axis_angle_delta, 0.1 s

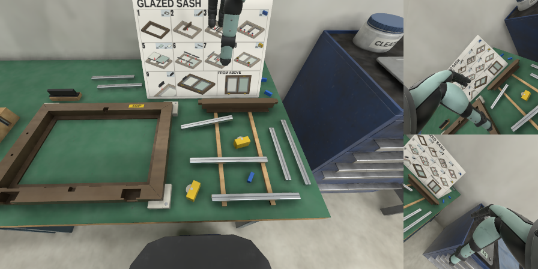R 366 -416 349, 0 0 -100, 100 0 0, 81, tips 13 -10 103, 18 89 104, 3 89 105. L 408 -34 330, 0 0 -100, -100 0 0, 81, tips 13 10 103, 18 -89 104, 3 -89 105. Base. Camera 181 -2 431, 56 -2 -83, -3 -100 1

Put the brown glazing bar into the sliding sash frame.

right position: 0.1 -0.1 -0.1; rotation: 0.49 0.87 0.06 0.1
left position: 2.1 -1.2 -2.9; gripper: 6.8; thumb: 0.0 -1.1 0.1; index: 0.0 1.2 0.1; middle: 0.0 1.2 0.0
base: 0.0 0.0 0.0
